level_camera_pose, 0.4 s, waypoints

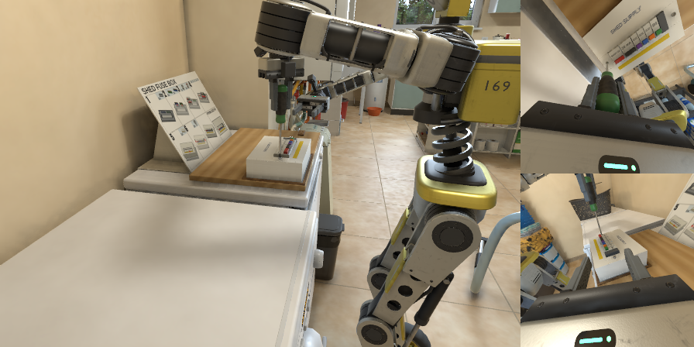R 151 279 1190, -44 14 -89, -90 0 44, 60. L 53 195 918, 0 100 0, 89 0 45, 29. Base. Camera 1277, 0 39 92, 100 1 0
R538570548456514411410500544060 L513549479500600500589500545029 B500500500

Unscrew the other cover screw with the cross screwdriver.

L513549479500600500522500597019
